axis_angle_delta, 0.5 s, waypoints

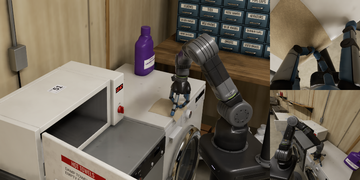R 122 -344 863, 0 0 -100, -73 68 0, 0, tips 0 -12 144, 103 0 138, 0 4 143, -102 0 140. Camera 889 1308 1845, -27 -85 -44, -96 29 2

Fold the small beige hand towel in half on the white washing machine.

position: -1.0 0.9 0.5; rotation: -0.32 0.83 -0.46 0.1; gripper: 5.0; thumb: 0.0 -2.5 0.3; index: 1.1 0.0 -0.9; middle: 0.0 2.5 0.4; ring: -1.4 0.0 -1.1
